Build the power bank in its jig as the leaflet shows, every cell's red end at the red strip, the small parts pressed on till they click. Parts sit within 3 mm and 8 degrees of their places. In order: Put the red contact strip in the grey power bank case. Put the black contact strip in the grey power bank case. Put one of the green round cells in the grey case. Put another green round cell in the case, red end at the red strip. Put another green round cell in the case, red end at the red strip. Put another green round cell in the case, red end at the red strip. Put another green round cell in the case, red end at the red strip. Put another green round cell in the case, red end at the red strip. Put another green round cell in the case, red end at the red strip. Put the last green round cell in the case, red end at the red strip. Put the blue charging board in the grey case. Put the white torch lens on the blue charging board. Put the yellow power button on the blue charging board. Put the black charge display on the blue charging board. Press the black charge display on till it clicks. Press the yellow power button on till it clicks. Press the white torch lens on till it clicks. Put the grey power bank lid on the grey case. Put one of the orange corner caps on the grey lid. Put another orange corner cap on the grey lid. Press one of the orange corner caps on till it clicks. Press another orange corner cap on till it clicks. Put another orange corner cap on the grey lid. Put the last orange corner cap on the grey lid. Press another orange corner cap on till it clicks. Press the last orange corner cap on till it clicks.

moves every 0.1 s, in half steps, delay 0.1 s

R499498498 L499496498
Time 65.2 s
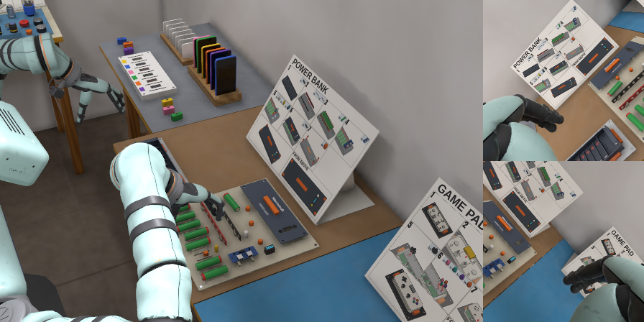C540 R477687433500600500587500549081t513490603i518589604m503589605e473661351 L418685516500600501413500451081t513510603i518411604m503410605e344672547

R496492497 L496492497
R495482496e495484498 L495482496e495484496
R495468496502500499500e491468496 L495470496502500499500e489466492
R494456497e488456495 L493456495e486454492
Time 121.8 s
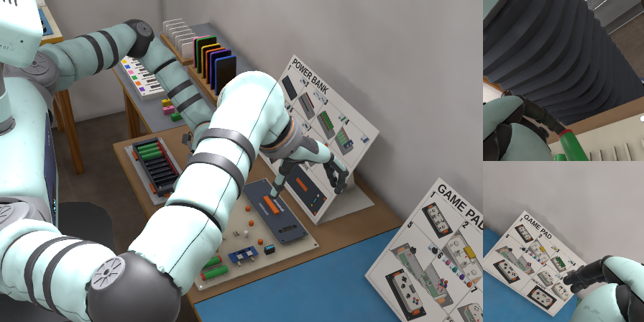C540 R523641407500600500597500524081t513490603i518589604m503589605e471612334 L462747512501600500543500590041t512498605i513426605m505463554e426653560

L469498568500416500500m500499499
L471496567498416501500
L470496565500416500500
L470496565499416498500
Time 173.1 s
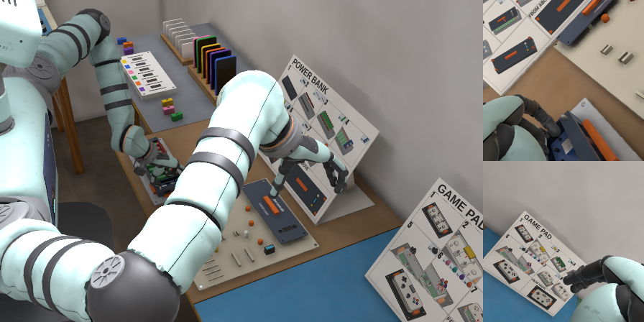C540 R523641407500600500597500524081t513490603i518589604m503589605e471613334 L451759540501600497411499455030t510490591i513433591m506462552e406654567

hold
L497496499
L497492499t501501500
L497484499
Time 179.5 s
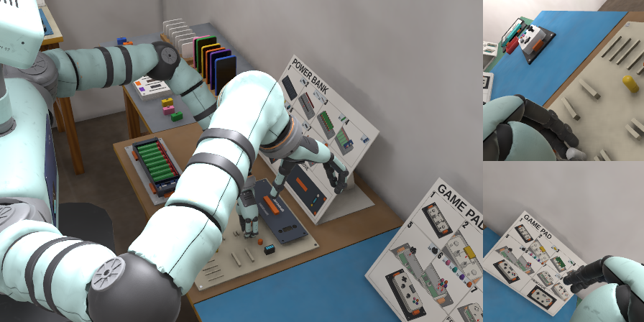C540 R523641407500600500597500524081t513490603i518589604m503589605e471613334 L504758496500600500456500590007t513471604i520450605m506452605e451660537

Lt499499500i500505500m500506500
Li500501500m500501500
Lt500494498i499501499m499502498
Lt501489496i499502498m499503497
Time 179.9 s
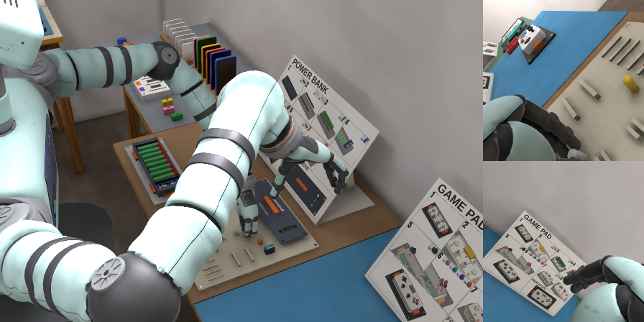C540 R523641407500600500597500524081t513490603i518589604m503589605e471613334 L504758496500600500456500590005t513471605i520452605m506454606e451660537

Li499503498
Li499505498m500504498
L497482499
L498456501
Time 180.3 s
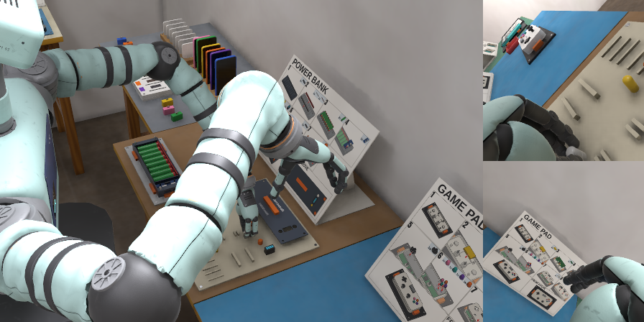C540 R523641407500600500597500524081t513490603i518589604m503589605e471613334 L504757496500600500456500590003t513469604i520451605m505455605e451659537

L485442515
L460444539
L439460559
L426480573
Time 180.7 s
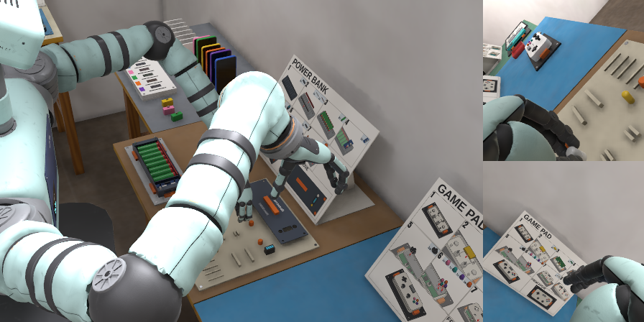C540 R523641407500600501597500524081t513490603i518589604m503589605e471613334 L497746503501600501456500590003t513469604i520451605m505455605e445648546

L421494581
L419500582
L419500577
L419498577
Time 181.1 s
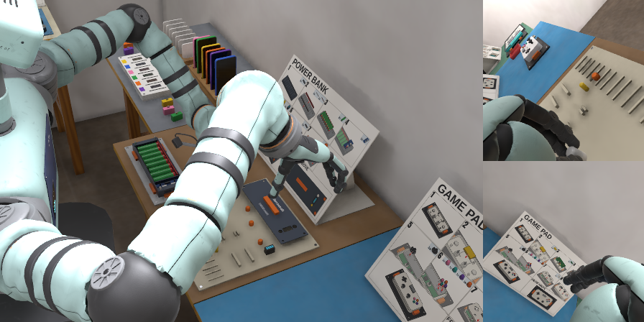C540 R523641407500600500597500524081t513490603i518589604m503589605e471613334 L480746521501600500456500590003t513469604i520451605m505455605e429645558

L419498577
L419498577
L421502576
L425508571
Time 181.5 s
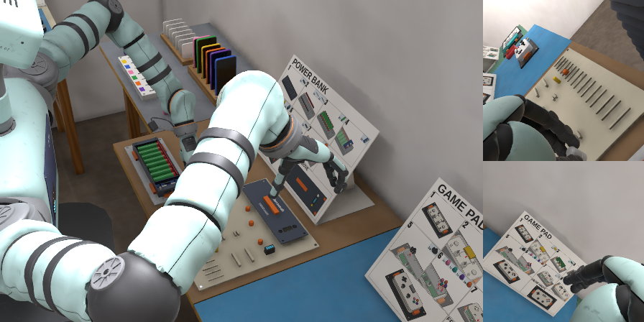C540 R523641407500600500597500524081t513490603i518589604m503589605e471613334 L462746537501600500456500590003t513469604i520451605m505455605e412644565

L440518556
L466528533
L485524515500500500500
L495510503
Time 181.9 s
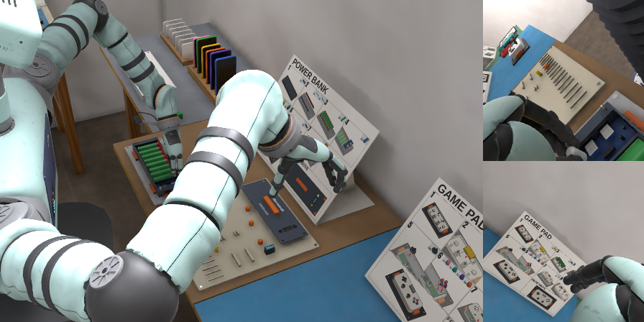C540 R523641407500600500597500524081t513490603i518589604m503589605e471613334 L454751546501600500456501590003t513469604i520451605m505455605e406647567

hold
hold
hold
L499504498
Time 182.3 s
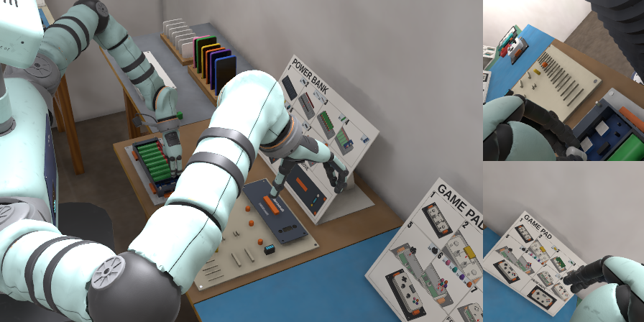C540 R523641407500600500597500524081t513490603i518589604m503589605e471613334 L453752546501600500456500590003t513469604i520451605m505455605e406647567

L500512500
hold
L501500497
hold
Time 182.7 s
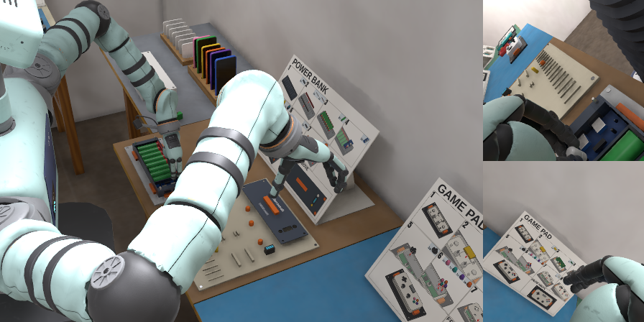C540 R523641407500600500597500524081t513490603i518589604m503589605e471613334 L454754546501600500456500590003t513469604i520451605m505455605e406649567

hold
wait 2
L500498500
L500500500
L499502498t500493498i499506498m500503499
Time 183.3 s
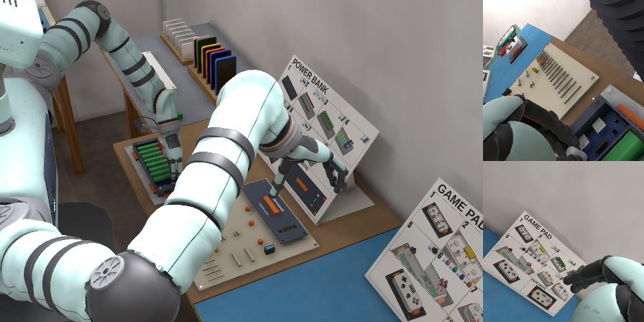C540 R523641407500600500597500524081t513490603i518589604m503589605e471613334 L454754546501600500456500590003t513469604i520451605m505455605e407649567

L499504498
L497504499
L497502499
hold
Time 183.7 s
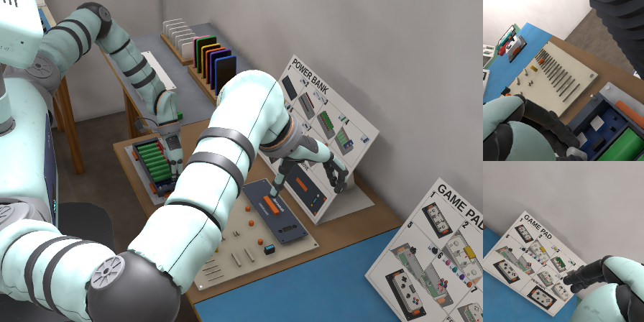C540 R523641407500600500597500524081t513490603i518589604m503589605e471613334 L454755546501600500456500590003t513469604i520452605m506455605e407651567

hold
Lt500494498i499504499m500502499
Lt500498500i500501500m500501500
Lt500501500i500499500m500499500
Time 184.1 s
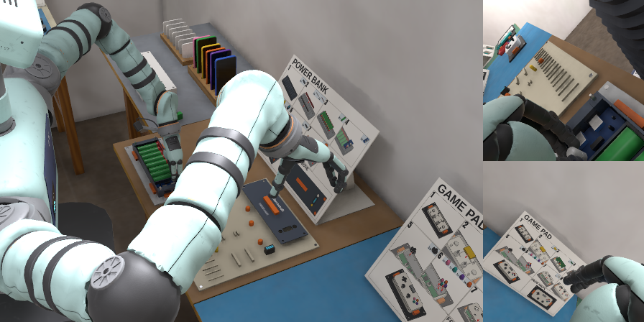C540 R523641407500600500597500524081t513490603i518589604m503589605e471613334 L454756546501600500456500590004t513470604i520451605m506455605e407651567

Lt500501500i500499500m500499500
Lt500502500i500498500m500498500
Lt500502500i500498500m500497500
Lt500506500i500494500m500492500
